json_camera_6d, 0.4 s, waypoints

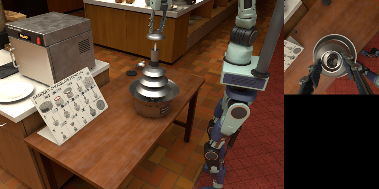R 78 -365 1281, -11 69 71, 91 -22 35, 50. Base. Camera 923, 1 -84 -54
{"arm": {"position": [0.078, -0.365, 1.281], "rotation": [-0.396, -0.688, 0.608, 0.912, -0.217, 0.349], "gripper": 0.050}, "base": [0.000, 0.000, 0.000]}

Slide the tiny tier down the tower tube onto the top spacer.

{"arm": {"position": [0.079, -0.353, 1.264], "rotation": [-0.396, -0.686, 0.610, 0.912, -0.216, 0.349], "gripper": 0.038}, "base": [0.000, 0.000, 0.000]}
